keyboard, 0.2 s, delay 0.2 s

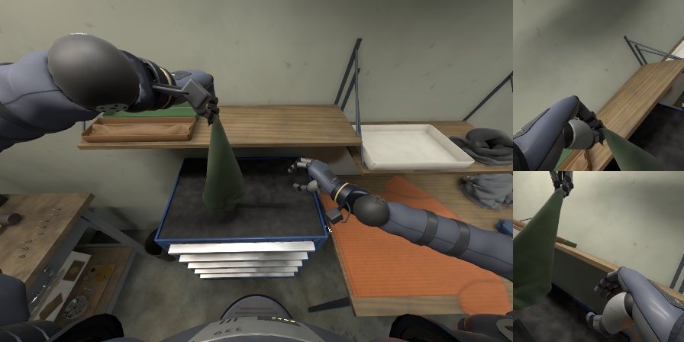R 123 427 347, -53 73 44, -25 -62 74, 36, tips 15 21 124, 21 73 125, 4 72 125, -13 73 122, -28 75 109. L -101 212 358, 13 92 36, -31 38 -87, 0, tips 12 -42 125, 20 -50 126, 5 -51 126, -13 -47 122, -27 -49 109. Base. Head 0 49. Camera 1646, 0 75 66, 100 0 0

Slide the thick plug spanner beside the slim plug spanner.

R> a2 f6 s1 e2 j3 x1
